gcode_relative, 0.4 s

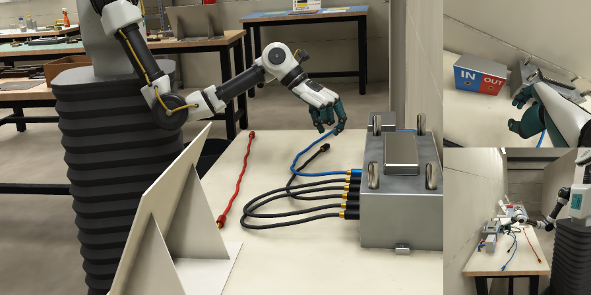R 525 -349 110, 15 8 -99, 75 -66 6, 28, tips 15 25 124, 23 68 125, 7 68 126, -10 40 66, -22 39 60. Base. Camera 184 -1756 521, 4 96 -29, 99 -7 -9

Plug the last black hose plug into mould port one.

G91 G1 X-0.4 Y1.3 Z0.5 A-0.1 B0.0 C0.0 S27.8
M100 (base) -10.4 83.8 4.1
